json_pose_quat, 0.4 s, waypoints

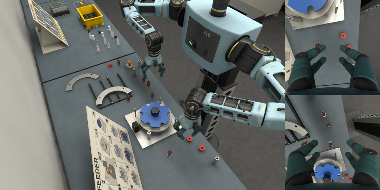R 281 -133 1002, 0 0 -100, -94 34 -1, 69, tips 18 -43 131, 19 43 131, -19 43 131, -19 -43 131. L 346 251 996, 1 -1 -100, -98 21 -1, 33, tips 18 25 131, 19 -25 131, -19 -25 131, -19 25 131. Base. Camera 714 544 1753, -31 -57 -76, -87 49 -2
{"right": {"position": [0.281, -0.133, 1.002], "rotation": [0.000, -0.574, 0.819, -0.003], "gripper": 0.069, "thumb": [0.018, -0.043, 0.131], "index": [0.019, 0.043, 0.131], "middle": [-0.019, 0.043, 0.131], "ring": [-0.019, -0.043, 0.131]}, "left": {"position": [0.346, 0.251, 0.996], "rotation": [0.000, -0.628, 0.778, -0.005], "gripper": 0.033, "thumb": [0.018, 0.025, 0.131], "index": [0.019, -0.025, 0.131], "middle": [-0.019, -0.025, 0.131], "ring": [-0.019, 0.025, 0.131]}, "base": [0.000, 0.000, 0.000]}

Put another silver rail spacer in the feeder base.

{"right": {"position": [0.281, -0.133, 1.003], "gripper": 0.070, "middle": [-0.019, 0.044, 0.131], "ring": [-0.019, -0.044, 0.131]}, "left": {"position": [0.296, 0.340, 0.997], "rotation": [0.001, -0.808, 0.589, 0.001], "middle": [-0.019, -0.025, 0.132], "ring": [-0.019, 0.025, 0.130]}}
